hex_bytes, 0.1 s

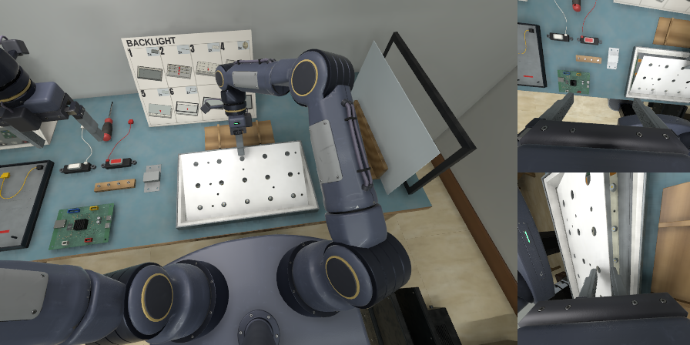R -58 647 429, 8 85 -53, -12 53 84, 24. L -396 402 296, 0 100 0, 99 0 15, 110. Base. Head -8 62. Camera 736, 0 88 47, 100 0 0

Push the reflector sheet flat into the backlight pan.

80481280E800800800C88800800800800800800000800800800800800
